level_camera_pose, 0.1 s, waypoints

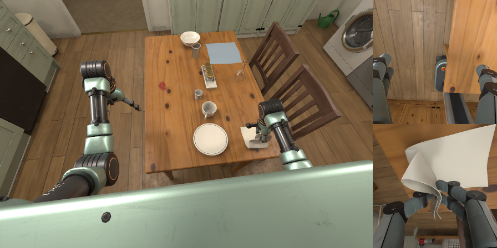R 384 738 319, 23 97 -9, 3 9 100, 0, tips 0 -8 144, 12 9 146, -12 8 146. L -296 605 394, 0 100 0, 99 0 12, 126, tips 0 75 145, 12 -74 147, -12 -74 147. Camera 1555, 0 88 47, 100 0 0
R596685330523597491503509600000t500500500i500500500m500500500 L426651348500600500599500512126t500500500i500500500m500500500

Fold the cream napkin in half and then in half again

R594691344526595480503520598000t500506498i500495499m500497498 L426651349500600500599500512126
